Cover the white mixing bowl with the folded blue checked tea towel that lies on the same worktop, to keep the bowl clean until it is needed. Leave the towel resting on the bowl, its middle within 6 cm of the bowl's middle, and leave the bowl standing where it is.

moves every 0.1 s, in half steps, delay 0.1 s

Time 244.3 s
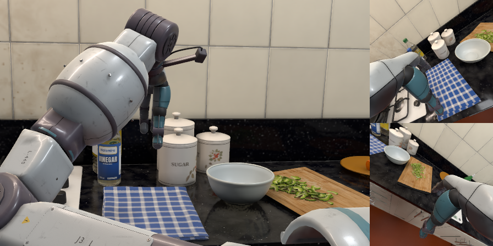C513 R639573506500600499485501599119t521486652i530630654m506630655e740570445 L485570527500600500516500401119t522514652i530370654m506370654e437579422

hold
L497506512t500497501i500503501m500504500
L496516531t500493501i500507501m500507500
L494530553t500490501i500510501m500510500
L492538569t500490500i500510500m500510500
L491544582498500500500t500490500i500509500m500510500
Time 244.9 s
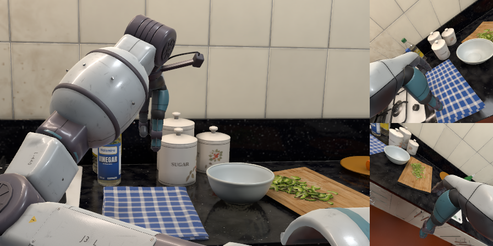C513 R639573506500600499485501599119t521486652i530630654m506630655e740570445 L484574535500600499516499401104t522504653i530380655m506379654e439580425

L490548588t500490500i500509500m500510500e533508544
L491552594t500490500i500510500m500511500e535508544
L489550594t500489500i500510500m500511500e537508544
L489554594500500500500t500489500i500510500m500511500
L489556592t500490500i500510500m500511500
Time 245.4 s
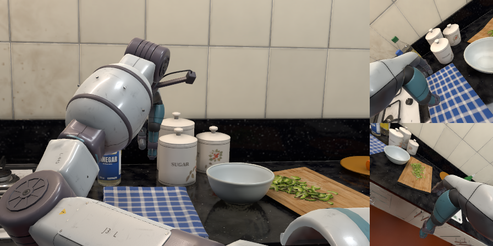C513 R639573506500600499485501599119t521486652i530630654m506630655e740570445 L481586559501600497515497401071t522488653i530396655m506396654e448583437

L492562588t500490500i500510500m500505500
L491566580502498502500t500498500i500505500m500505500
L492566569t500498500i500503500m500504500
L493564557t500502500m499500500
L495560543t500494499i500506499m500501499e522514516
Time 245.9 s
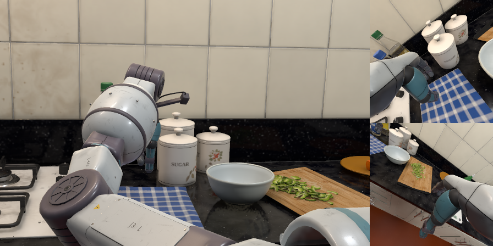C513 R639573506500600499485501599119t521486652i530630654m506630655e740570445 L478603580501600496516496401052t522479653i530407655m506407654e461586450

L496554531t500499500i500501500m500501500
L496544521t500498500i500501500m500501500
L500536514t500493499i500504499m500503500
L499522510t500499500i500499500m500501500
Li500497500
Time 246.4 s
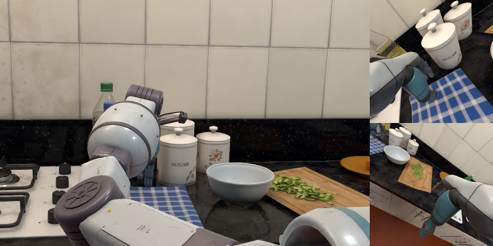C513 R639573506500600499485501599119t521486652i530630654m506630655e740570445 L478615586501600496516496401046t522475653i530411654m506408654e466590453

hold
hold
hold
L498508498
L493520493500502500500
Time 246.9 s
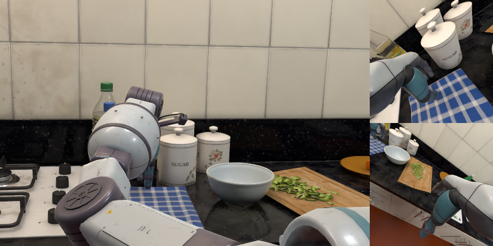C513 R639573506500600499485501599119t521486652i530630654m506630655e740570445 L478616587500600497516497401047t522476653i530408654m506408654e467590453

L491526491
L491524493
L498516496
L500510498
L500508500
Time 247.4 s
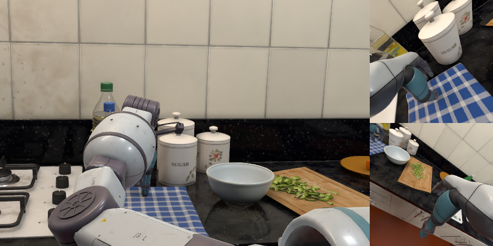C513 R639573506500600499485501599119t521486652i530630654m506630655e740570445 L476621585500600497515497401047t521476653i530408654m506408654e464593451

L500510500t500501500
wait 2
Lt500499500i500501500m500502500
Lt500496500i500504500m500504500
Lm500504500
Lt500497500i500504500m500504500
Lt500497500i500505500m500504500
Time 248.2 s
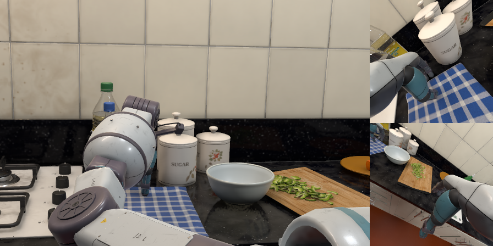C513 R639573506500600499485501599119t521486652i530630654m506630655e740570445 L476621585501600498515498401042t522473653i529409655m506412654e464594451

Lt500497500m500504500
Lt500497500i500505500m500504500
Lt500496500i500505500m500504500
Li500506500m500504500
Lt500496500i500506500m500505500
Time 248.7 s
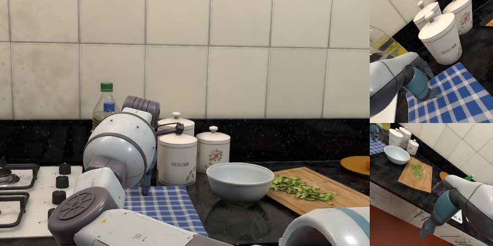C513 R639573506500600499485501599119t521486652i530630654m506630655e740570445 L476621585501600498515498401033t522469653i529413655m506419654e464594451

Lt500496500i500507499m500505500
Lt500496500i500507499m500505500
Lt500495500i500506500m500505500
Lt500495500i500504500m500505500
Lt500494500i500505500m500505500
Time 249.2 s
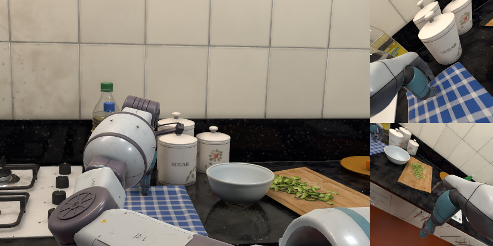C513 R639573505500600499485501599119t521486652i530630654m506630655e740570445 L476621585501600498515497401022t522466654i529421655m506425655e464594451

Lt500493500i500506500m500505500
Lt500498500i500506500m500505500
Lt500499499i500507500m500506500
Li501507499m500506499
Li501508499m500507499
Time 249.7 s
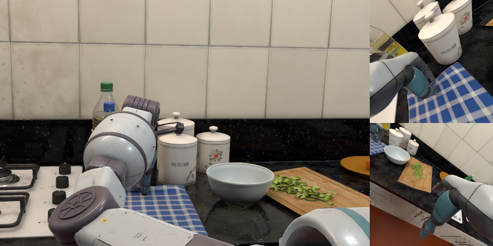C513 R639573506500600499485501599119t521486652i530630654m506630655e740570445 L476621585501600497515497401015t522465654i529428655m506431655e464594451

Li500507499m500506499
Li500506500
Li500506499
Lt500489498i500506498m500503499
Lt501477494i499512495m501507497
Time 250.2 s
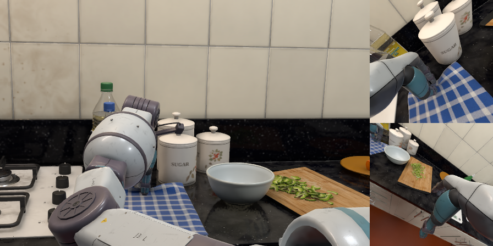C513 R639573506500600499485501599119t521486652i530630654m506630655e740570445 L476621585500600497515497401007t522465653i530437655m506438655e464594451

Lt503467489i499517492m501510495
Lt504469489i498519491m501511495
L500508500t504470489
L500502498i501520491
L501488494t504470488i498520491
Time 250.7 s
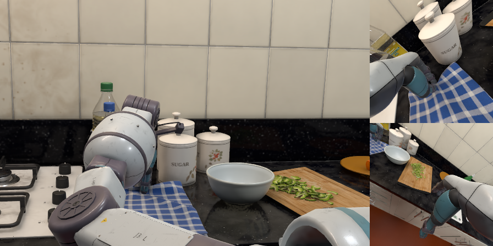C513 R639573506500600499485501599119t521486652i530630654m506630655e740570445 L476621585501600497515497401000t521457653i531440654m505441654e464594451

L503470490
L506446483500506500500t505469488i498520490
L510430479500514500500i500521490
L515418474500522500500
L523414469500530498500i499521490m502509494
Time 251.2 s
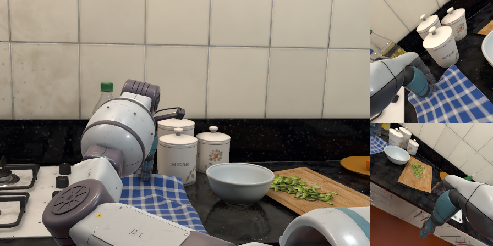C513 R639573506500600499485501599119t521486652i530630654m506630655e740570445 L478608581500600498509498400000t520457653i529440654m505441654e462590450

L528414467502534498500e487468495
L534414464502536498500e489466495
L540418463500536500500e496466498
L546420462500534498500
L554426464500534498500
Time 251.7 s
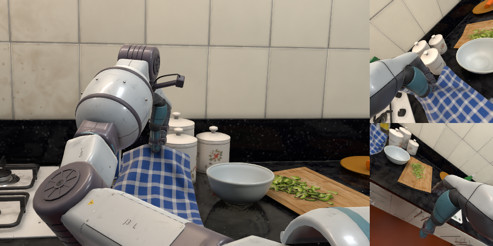C513 R639573506500600499485501599119t521486652i530630654m506630655e740570445 L487586572500600499477499403000t519457653i530439654m505440654e459582449

L562430465502534498500
L571440468500534498500
L575448471500534498500
L580456477500534498500
L576466479500530498500e524484519
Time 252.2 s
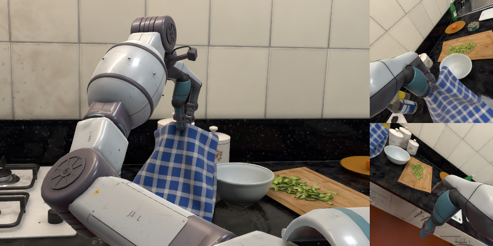C513 R639573506500600499485501599119t521486652i530630654m506630655e740570445 L504570563500600501449501414000t519457653i530439654m505440654e462577451

L569476484500526498500e522486518
L559482487500522500500
L549488492500518500500
L540490493500514498500
L522496495500508498500
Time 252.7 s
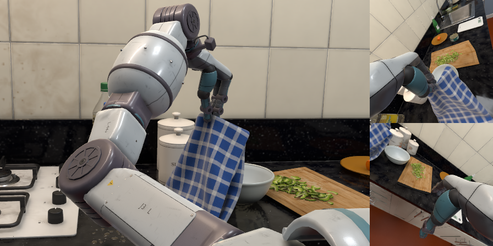C513 R639573506500600499485501599119t521486652i530630654m506630655e740570445 L520564560501600502432502427000t519456652i530440654m505440654e468574456

hold
hold
hold
hold
hold
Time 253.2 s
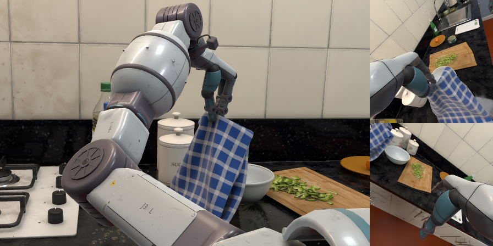C513 R639573506500600499485501599119t521486652i530630654m506630655e740570445 L522564559501600502430502428000t519456652i530440654m505440654e469574457

L500500500
hold
hold
hold
hold
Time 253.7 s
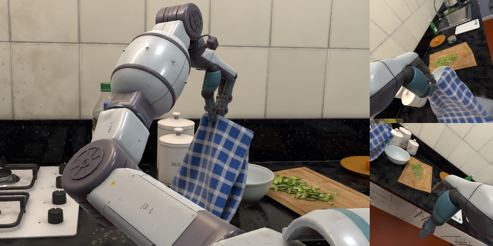C513 R639573506500600499485501599119t521486652i530630654m506630655e740570445 L522564559501600502430502428000t519456652i530440654m505440654e469574457

hold
hold
L518502516
L536506534502500498500
L554512548
L561516555504500498500
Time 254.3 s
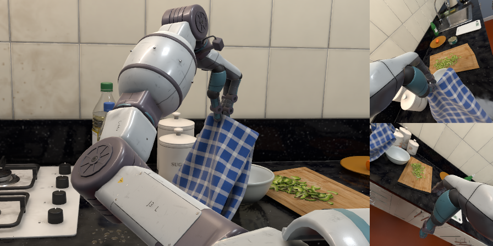C513 R639573506500600499485501599119t521486652i530630654m506630655e740570445 L527565564503600502430503428000t519457652i530440654m505440654e473574459

L569520560504500498500
L572524562505500495500
L572532564e562498527
L568542563506500497500e559502525
L565548561e563504525
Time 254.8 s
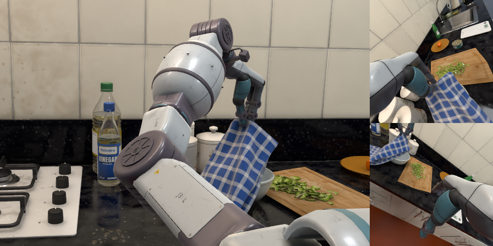C513 R639573506500600499485501599119t521486652i530630654m506630655e740570445 L545572580505600504430507429000t519457652i530440654m505440654e490573468

L563554557
L561562553
L554566548
L545566541
L536562534
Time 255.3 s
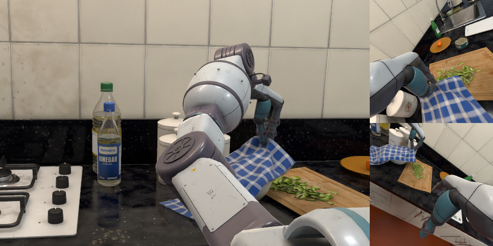C513 R639574506500600499485501599119t521486652i530630654m506630655e740570445 L561587595506600505430508429000t519457652i530440654m505440654e508574474

L529556527
L522548520
L516538514
L511530511
L505518505
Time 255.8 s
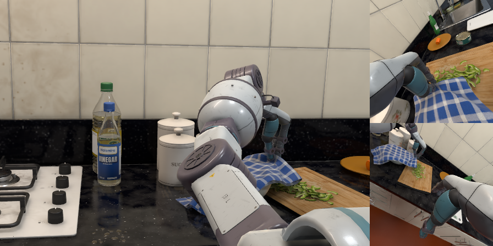C513 R639573506500600499485501599119t521486652i530630654m506630655e740570445 L567600601506600506430508429000t519457652i530440654m505440654e518578476

hold
hold
hold
L500498500t505473490i499517492m502507496
L500496500t504491496i500496500m501491499
L500490500t502514501i500474503m500476501
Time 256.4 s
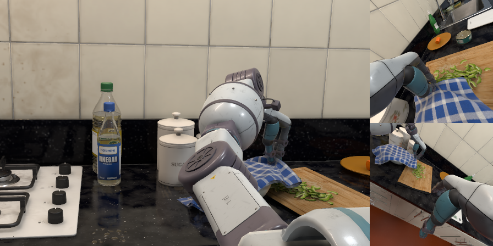C513 R639573506500600499485501599119t521486652i530630654m506630655e740570445 L567602601506600506430508429000t519457652i530440654m506440654e518579477

L502484500t502524501i500468500m500471501
L502472500t501525502i500473499m500480500
L500460498t500512500i500487498m500487499
L495442495m500494500
L493428489e494456497
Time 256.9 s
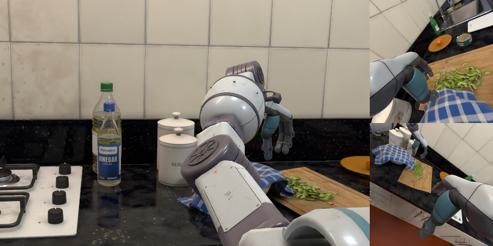C513 R639573506500600499485501599119t521486652i530630654m506630655e740570445 L568596601506600506430509429051t522479653i530405654m506408654e519575477

L485420474
L475418457
L463432438
R498500500 L455444427
L450458419
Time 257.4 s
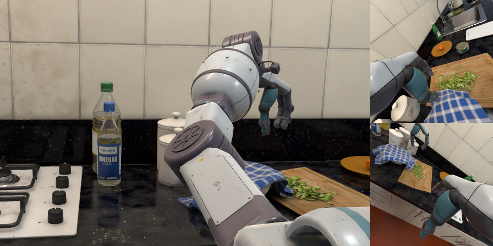C513 R639573506500600499485501599119t521486652i530630654m506630655e740570445 L563576592505600507430509429054t521479653i530404654m506405655e509569474

L450466417498500498500e406520467
L453470421
L457472426
L464476436
L470480447
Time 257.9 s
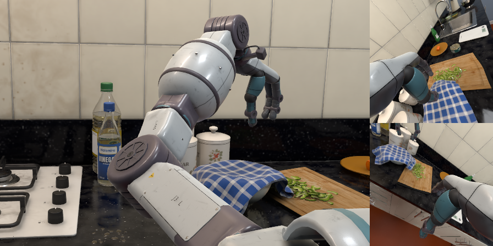C513 R639573506500600499485501599119t521486652i530630654m506630655e740570445 L551566571506600507431509428054t521479653i530404654m506405655e485575466

L475484457
L480486466
L488492481
L495498495
hold
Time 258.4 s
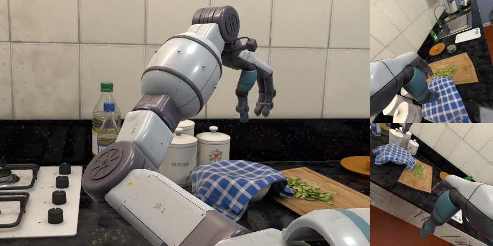C513 R639573506500600499485501599119t521486652i530630654m506630655e740570445 L545562560506600507431509428054t521479653i530404654m506405655e477576461

hold
hold
hold
hold
hold
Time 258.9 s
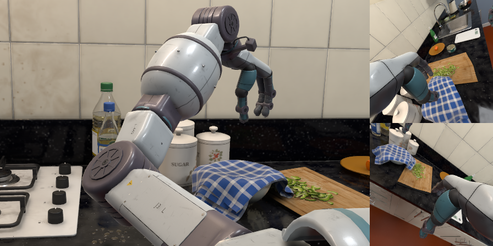C513 R639573506500600499485501599119t521486652i530630654m506630655e740570445 L544562560506600506431509429054t521479653i530404654m506405655e477576462

hold
hold
hold
hold
hold
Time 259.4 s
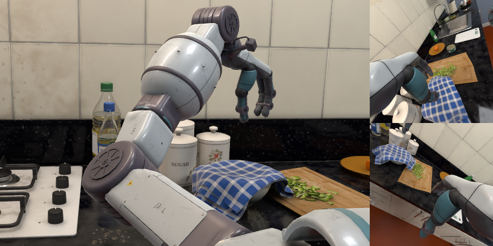C513 R639573506500600499485501599119t521486652i530630654m506630655e740570445 L544562560506600506431509429054t521479653i530404654m506405655e477576462

done
